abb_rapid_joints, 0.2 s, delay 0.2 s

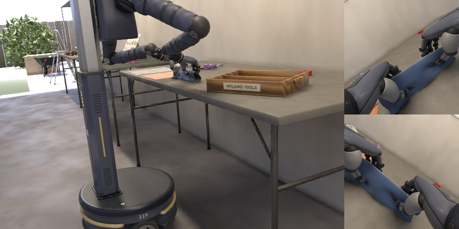R joints 55 43 -110 127 -18 -72 107, 409 -73 841, 29 20 -94, 93 15 32, 19, tips 15 33 124, 20 69 125, 4 67 125, -12 66 121, -28 64 109. L joints 2 31 -49 124 -14 -56 54, 413 51 838, 27 -21 -94, -93 20 -31, 29, tips 16 -27 124, 21 -72 125, 4 -70 125, -13 -68 121, -28 -66 109. Torso joints 737. Base. Camera -417 -1678 1086, 39 89 -25, 91 -42 -8
T_ROB_R: MoveAbsJ [54.6,43.2,-109.7,126.7,-18.0,-71.6,106.7], vmax, fine, tool0;
T_ROB_R: g_MoveTo 19.5;
T_ROB_R: Set_thumb [15.5,33.5,123.5];
T_ROB_R: Set_index [20.3,69.0,125.4];
T_ROB_R: Set_middle [3.7,66.9,125.3];
T_ROB_R: Set_ring [-12.2,65.6,121.2];
T_ROB_R: Set_little [-27.6,63.9,109.2];
T_ROB_L: MoveAbsJ [1.8,30.9,-48.7,124.4,-14.5,-56.4,54.3], vmax, fine, tool0;
T_ROB_L: g_MoveTo 29.0;
T_ROB_L: Set_thumb [16.5,-27.0,123.7];
T_ROB_L: Set_index [20.8,-72.3,125.3];
T_ROB_L: Set_middle [3.8,-69.6,125.4];
T_ROB_L: Set_ring [-12.8,-67.5,121.0];
T_ROB_L: Set_little [-27.9,-66.4,109.4];
Set_torso [737.0];
Set_base [0.0,0.0,0.0];

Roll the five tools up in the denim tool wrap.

T_ROB_R: MoveAbsJ [58.3,43.9,-107.3,125.7,-4.0,-66.1,104.0], vmax, fine, tool0;
T_ROB_R: g_MoveTo 4.2;
T_ROB_R: Set_thumb [15.6,37.4,122.2];
T_ROB_R: Set_index [20.4,64.3,124.3];
T_ROB_R: Set_middle [3.9,64.3,124.7];
T_ROB_R: Set_ring [-12.2,65.3,121.1];
T_ROB_L: MoveAbsJ [7.2,30.1,-48.1,123.2,-1.9,-63.4,51.1], vmax, fine, tool0;
T_ROB_L: g_MoveTo 13.9;
T_ROB_L: Set_thumb [15.8,-39.5,121.0];
T_ROB_L: Set_index [20.7,-62.3,123.5];
T_ROB_L: Set_middle [4.1,-65.6,124.2];
T_ROB_L: Set_ring [-12.7,-66.6,120.8];
T_ROB_L: Set_little [-27.9,-66.3,109.4];
